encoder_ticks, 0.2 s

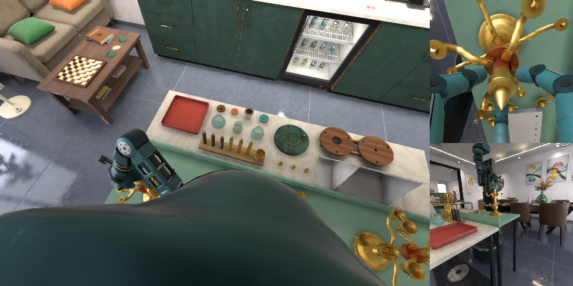R joints -60 12 110 43 -110 117, 198 344 1034, 0 0 -100, 79 -61 0, 40, tips 0 -28 152, 25 14 152, -25 14 152. Torso joints 844. Base. Camera 91 18 1719, 44 13 -89, 28 -96 0
1367,2188,3303,2535,798,3379,40,0,-28,152,25,14,152,-25,14,152,844,0,0,2048

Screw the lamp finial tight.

1367,2189,3302,2535,799,3381,32,0,-24,152,21,12,152,-21,12,152,844,0,0,2048
